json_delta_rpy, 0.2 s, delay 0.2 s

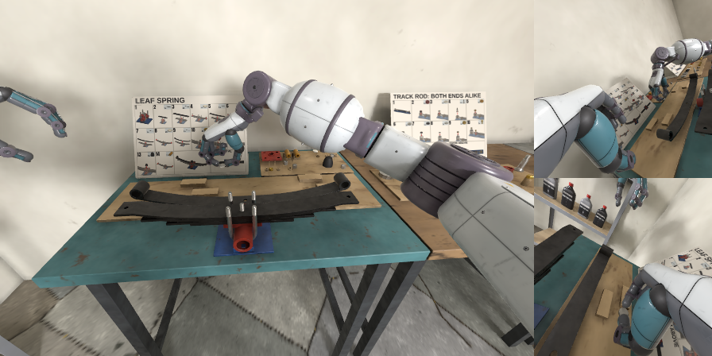R 845 94 103, 1 6 -100, 16 99 6, 6, tips 24 38 133, 27 75 136, 9 55 83. L 735 465 235, 21 -40 -89, -70 57 -43, 56, tips 21 -19 153, 30 -96 155, 5 -96 155. Base. Head -4 31. Camera 268 -6 400, 85 -6 -52, -7 -100 0

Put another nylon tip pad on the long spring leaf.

{"right": {"position": {"x": -14.1, "y": 10.9, "z": 9.4}, "rotation": {"roll": 0.0, "pitch": 0.0, "yaw": -6.4}, "grip": 0.00}}
